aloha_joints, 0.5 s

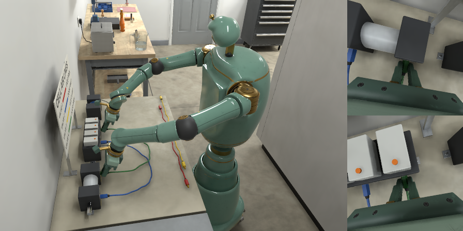R joints 86 7 -103 50 -127 66 -145, 664 -82 911, 41 0 -91, 0 -100 0, 16. L joints 92 28 -115 62 -112 54 -151, 664 244 912, 41 0 -91, 0 -100 0, 15. Torso joints 365. Base. Camera 588 1165 1843, -20 -80 -57, -98 20 5
[1.610, 0.482, -2.001, 1.084, -1.960, 0.943, -2.634, 0.14, 1.497, 0.126, -1.797, 0.881, -2.215, 1.160, -2.533, 0.14, 0.365, 0.000, 0.000, 0.000]

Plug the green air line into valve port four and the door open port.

[1.625, 0.515, -2.012, 1.156, -2.006, 0.929, -2.570, 0.00, 1.507, 0.161, -1.810, 0.966, -2.253, 1.157, -2.466, 0.00, 0.365, 0.001, 0.000, 0.000]
